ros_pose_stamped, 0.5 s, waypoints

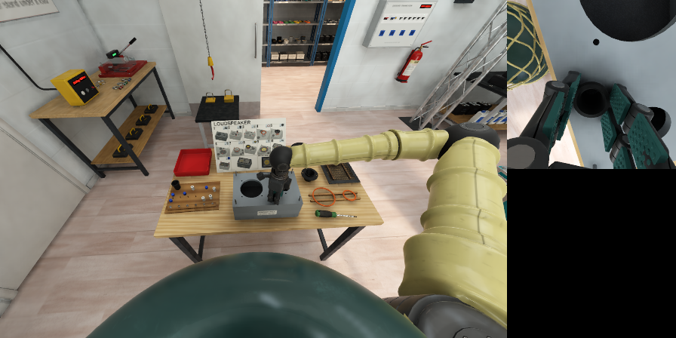R 529 -140 150, 0 0 -100, 86 -51 0, 36. Base. Head -5 48. Camera 129 -8 783, 67 -6 -74, -9 -100 0
pose: {position: {x: 0.5286, y: -0.1399, z: 0.1495}, orientation: {x: 0.868, y: 0.497, z: 0.000, w: 0.001}}
gripper: {position: 0.0362}
base: {forward: 0.0000, left: 0.0000, turn_left: 0.000}
head: {pan: -0.087, tilt: 0.838}

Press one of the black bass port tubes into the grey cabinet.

pose: {position: {x: 0.5283, y: -0.1404, z: 0.1445}, orientation: {x: 0.868, y: 0.497, z: 0.000, w: 0.002}}
gripper: {position: 0.0000}
head: {pan: -0.086, tilt: 0.838}
